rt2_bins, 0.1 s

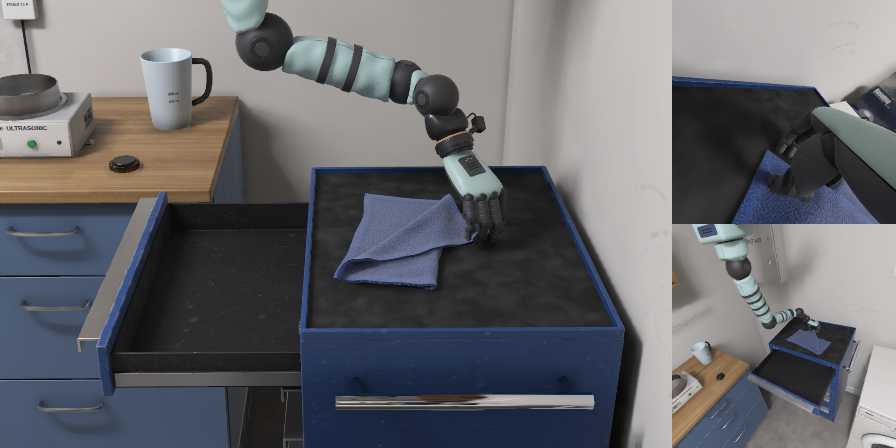R 150 464 976, 0 0 -100, 83 55 0, 32, tips 15 21 124, 22 67 126, 5 69 125, -13 67 122, -32 67 109. Base. Camera 1622 228 1710, -90 -1 -44, 0 100 -1

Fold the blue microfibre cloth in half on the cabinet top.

0 128 128 128 128 128 128 194 128 129 128 128 126 128 128 127 128 128 127 128 128 127 128 128 128 128
